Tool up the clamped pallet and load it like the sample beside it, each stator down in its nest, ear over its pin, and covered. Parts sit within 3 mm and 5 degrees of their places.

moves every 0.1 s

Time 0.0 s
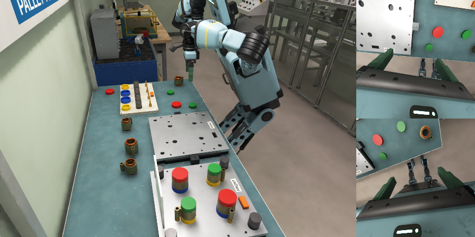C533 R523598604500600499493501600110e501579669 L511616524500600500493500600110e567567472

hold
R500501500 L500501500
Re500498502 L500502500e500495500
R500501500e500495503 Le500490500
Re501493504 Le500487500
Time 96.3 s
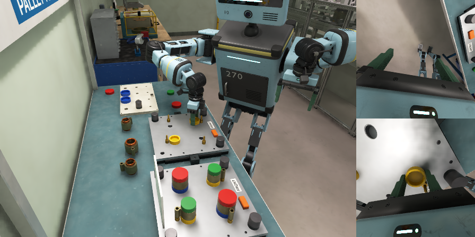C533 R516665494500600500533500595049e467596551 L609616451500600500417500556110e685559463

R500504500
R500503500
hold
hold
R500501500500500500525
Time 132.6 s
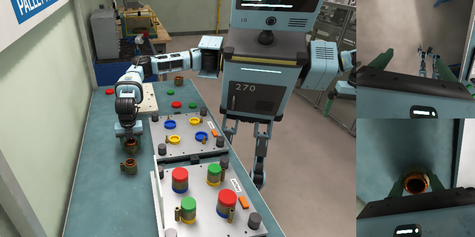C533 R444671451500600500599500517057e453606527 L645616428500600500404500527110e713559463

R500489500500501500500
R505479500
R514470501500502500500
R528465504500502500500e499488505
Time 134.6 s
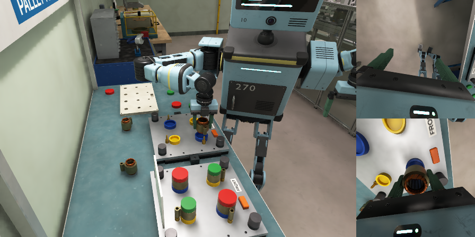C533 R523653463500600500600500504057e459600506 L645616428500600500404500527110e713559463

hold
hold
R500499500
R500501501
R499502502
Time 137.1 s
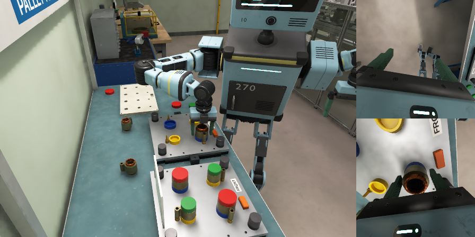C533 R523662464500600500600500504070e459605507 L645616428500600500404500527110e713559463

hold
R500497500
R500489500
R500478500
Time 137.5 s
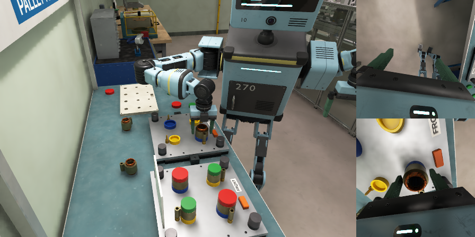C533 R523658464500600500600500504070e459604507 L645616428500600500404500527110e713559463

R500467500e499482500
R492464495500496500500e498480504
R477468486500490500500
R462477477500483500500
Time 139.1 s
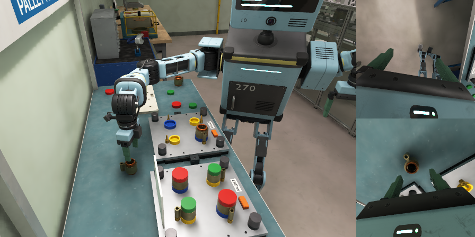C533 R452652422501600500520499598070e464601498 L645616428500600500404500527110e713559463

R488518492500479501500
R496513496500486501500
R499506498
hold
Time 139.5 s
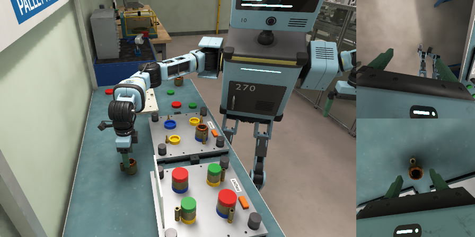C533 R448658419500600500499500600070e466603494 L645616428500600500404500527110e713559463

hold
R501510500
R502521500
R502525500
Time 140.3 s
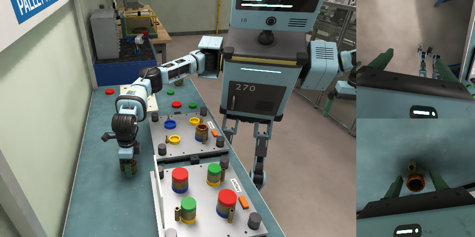C533 R449671419500600501499499600070e466609494 L645616428500600500404500527110e713559463

hold
hold
R500500500500500500460
R500500500500500500460
R500500500500500500460
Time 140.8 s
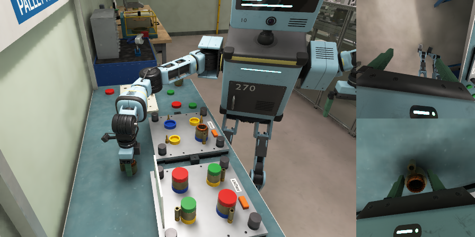C533 R449671419500600500499500600059e466609494 L645616428500600500404500527110e713559463

R500500500500500500460
R500500500500500500490
R500500500500500500490
R500499500500499500490
R500493500
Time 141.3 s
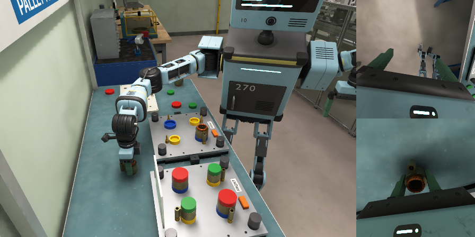C533 R449671419500600500498500600048e466609494 L645616428500600500404500527110e713559463

R501484501500498500500
R505472504499497500500
R511462510500497500500
R522459520500497500500
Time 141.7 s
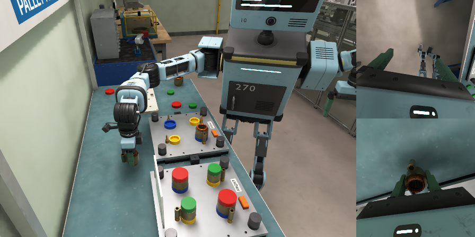C533 R451661421500600500495500600048e464605498 L645616428500600500404500527110e713559463

R532460528500496499500
R539468535500496499500e484486533
R544474539500496499500
R546483542501496500500
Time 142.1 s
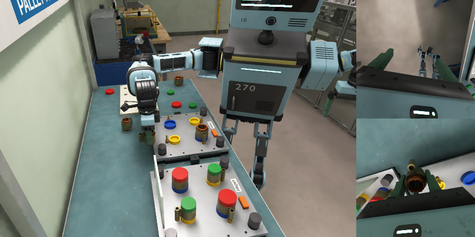C533 R470646438499600499488501599048e457599512 L645616428500600500404500527110e713559463

R546489543501496499500
R547495543501496499500
R545501540501497499500
R534512530501497499500
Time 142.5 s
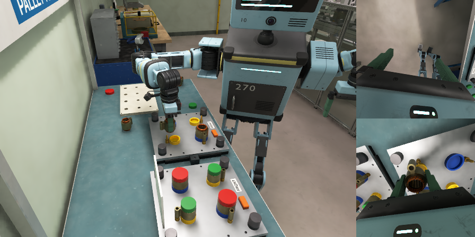C533 R489645455499600499482500598048e453599522 L645616428500600500404500527110e713559463

R520520518
R508520508
R503515502500499500500e500501501
R501508500
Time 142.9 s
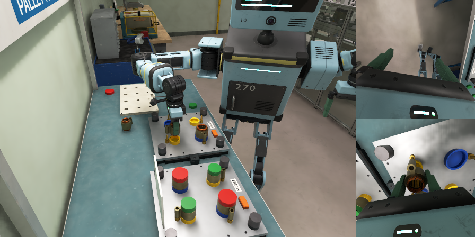C533 R492653458500600500481500598048e453601524 L645616428500600500404500527110e713559463

hold
hold
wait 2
R499500499500501500500
R499503499
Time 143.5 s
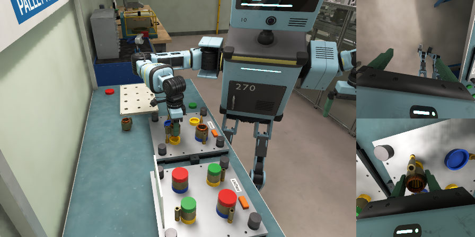C533 R492654458500600500481500598048e453601524 L645616428500600500404500527110e713559463

R500504500
R500504500
R500504500
R500504500
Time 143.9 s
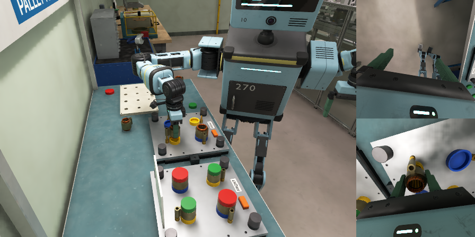C533 R492656458500600500481500598048e453602524 L645616428500600500404500527110e713559463

R500504500
R500504500
R500504500
R500504500
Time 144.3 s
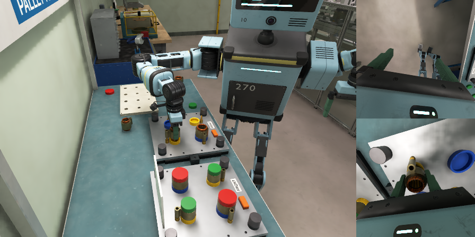C533 R492659458500600500481500598048e453603524 L645616428500600500404500527110e713559463

R501504501
R501504501
R500504500
R500504500
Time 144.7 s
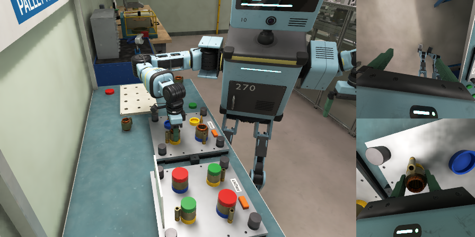C533 R492661458500600500481500598048e453604524 L645616428500600500404500527110e713559463

hold
hold
hold
R500500500500500500520
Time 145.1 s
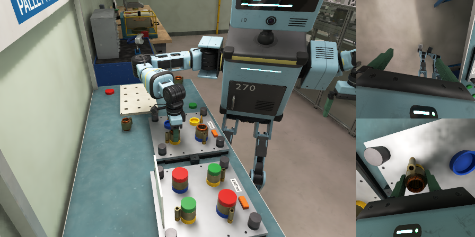C533 R492662458500600500481500598048e453604524 L645616428500600500404500527110e713559463

hold
hold
hold
R500497500
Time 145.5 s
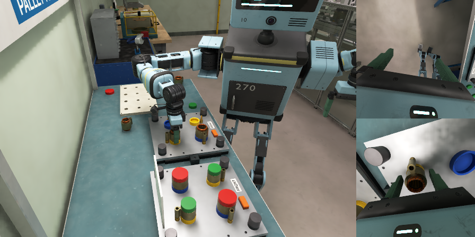C533 R492662458500600500481500598068e453604524 L645616428500600500404500527110e713559463

R500490500
R500479500
R500468500
R492463504
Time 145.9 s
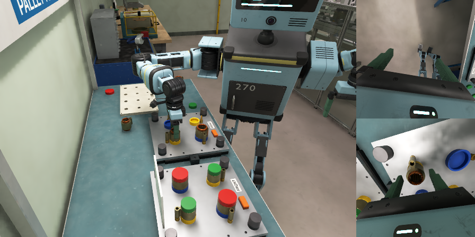C533 R492653458500600500481500598068e453602524 L645616428500600500404500527110e713559463

R479466512500498500500
R465476521500495500500
R453489527501493500500
R447498530501492500500
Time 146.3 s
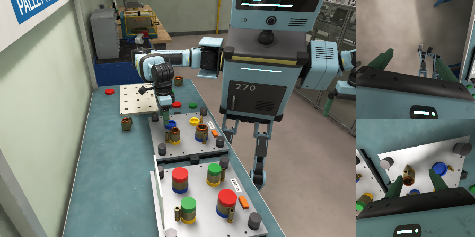C533 R478642466500600500475500597068e451599538 L645616428500600500404500527110e713559463

R446503531500492500500
R446505531500492500500
R447507531500492500500
R448511530500492500500
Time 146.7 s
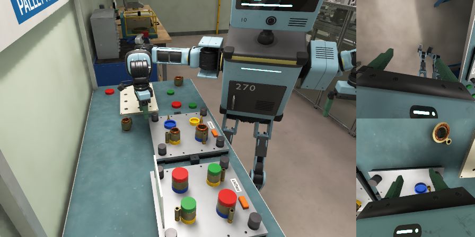C533 R454644480501600500463501593068e453600557 L645616428500600500404500527110e713559463

R449517529500492501500e505502526
R456520525500492501500e504503520
R466522520500492500500e503502513
R478520513500493500500e501501507
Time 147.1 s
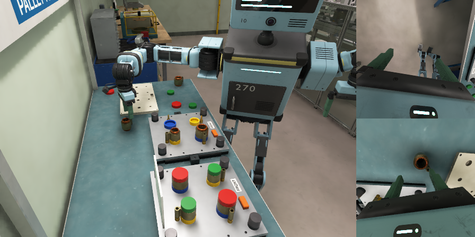C533 R437651490501600500454501589068e455600566 L645616428500600500404500527110e714559463

R488518507500495501500e500502504
R495511502500496501500
R499504500
hold
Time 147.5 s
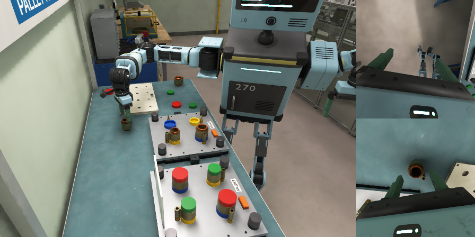C533 R432658493500600500447500585068e455601567 L645616428500600500404500527110e713559463

hold
R498504500
R497510499
R498520499
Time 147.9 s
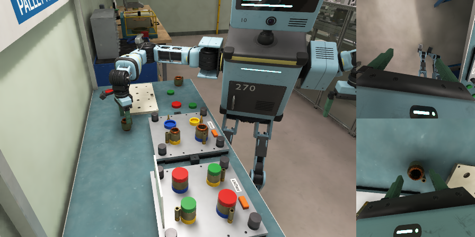C533 R431661493500600500447500585068e455601566 L645616428500600500404500527110e713559463

R499527500
R500526501
R500520500
R500510500
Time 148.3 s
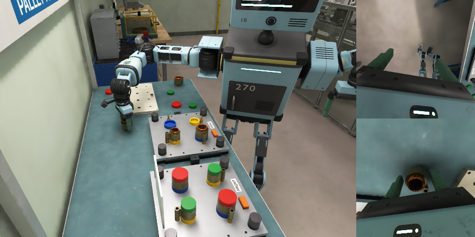C533 R431671493500600500447500585068e455601565 L645616428500600500404500527110e713559463

R500503500
hold
hold
R500500500500500500460
R500500500500500500460
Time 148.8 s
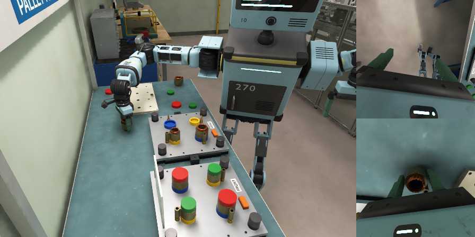C533 R431671493500600500447500585051e455601565 L645616428500600500404500527110e713559463

R500500500500500500460
R500500500500500500460
R500500500500500500490
R500500500500500500490
R500496500500501500490
R500489500
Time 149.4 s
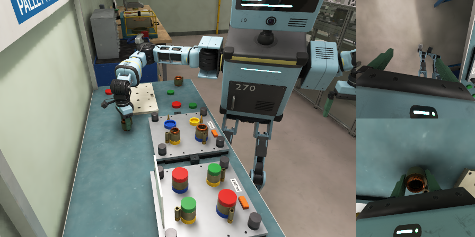C533 R431671493500600500448500585047e455601565 L645616428500600500404500527110e713559463

R502479498500502500500
R507470494500504500500
R515462488500504500500
R525458480500504500500
